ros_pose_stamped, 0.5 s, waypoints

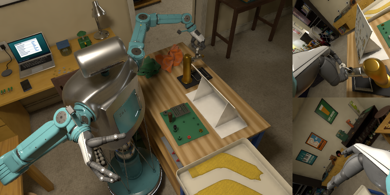R 408 -357 641, 93 37 0, 35 -89 -29, 96, tips 15 -12 123, 21 106 124, 4 106 125. L 246 676 263, 0 -1 -100, -100 9 -1, 5, tips 18 -32 106, 18 -60 108, 6 -45 63. Base. Camera 695 -556 1223, -42 54 -73, 85 51 -11
right_pose: {position: {x: 0.4084, y: -0.3575, z: 0.6414}, orientation: {x: -0.706, y: -0.029, z: -0.668, w: 0.234}}
right_gripper: {position: 0.0960}
right_thumb: {thumb_x: 0.0150, thumb_y: -0.0119, thumb_z: 0.1231}
right_index: {index_x: 0.0212, index_y: 0.1056, index_z: 0.1243}
right_middle: {middle_x: 0.0040, middle_y: 0.1062, middle_z: 0.1253}
left_pose: {position: {x: 0.2461, y: 0.6764, z: 0.2627}, orientation: {x: 0.675, y: -0.737, z: 0.005, w: 0.001}}
left_gripper: {position: 0.0055}
left_thumb: {thumb_x: 0.0179, thumb_y: -0.0320, thumb_z: 0.1064}
left_index: {index_x: 0.0181, index_y: -0.0604, index_z: 0.1082}
left_middle: {middle_x: 0.0062, middle_y: -0.0445, middle_z: 0.0628}
base: {forward: 0.0000, left: 0.0000, turn_left: 0.000}

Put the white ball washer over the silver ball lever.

right_pose: {position: {x: 0.4083, y: -0.3574, z: 0.6414}, orientation: {x: -0.706, y: -0.029, z: -0.668, w: 0.234}}
left_pose: {position: {x: 0.2442, y: 0.6756, z: 0.2619}, orientation: {x: 0.675, y: -0.737, z: -0.008, w: -0.001}}
left_gripper: {position: 0.0000}
left_thumb: {thumb_x: 0.0169, thumb_y: -0.0340, thumb_z: 0.1054}
left_index: {index_x: 0.0190, index_y: -0.0553, index_z: 0.1060}
left_middle: {middle_x: 0.0062, middle_y: -0.0440, middle_z: 0.0634}
base: {forward: -0.0001, left: -0.0001, turn_left: 0.000}
